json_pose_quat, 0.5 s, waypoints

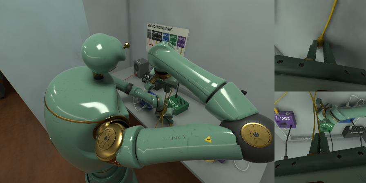R 364 -86 1171, 37 21 -90, -49 87 0, 4. L 478 -29 823, 44 -24 -86, -57 66 -48, 19. Base. Camera 62 -452 1507, 31 74 -60, 92 -40 -2
{"right": {"position": [0.364, -0.086, 1.171], "rotation": [0.212, -0.246, 0.944, 0.053], "gripper": 0.004}, "left": {"position": [0.478, -0.029, 0.823], "rotation": [0.168, -0.358, 0.896, -0.201], "gripper": 0.019}, "base": [0.000, 0.000, 0.000]}

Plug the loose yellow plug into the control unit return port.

{"right": {"position": [0.365, -0.086, 1.170], "gripper": 0.003}, "left": {"position": [0.485, -0.038, 0.818], "rotation": [0.145, -0.358, 0.912, -0.138], "gripper": 0.018}, "base": [0.000, -0.001, 0.000]}
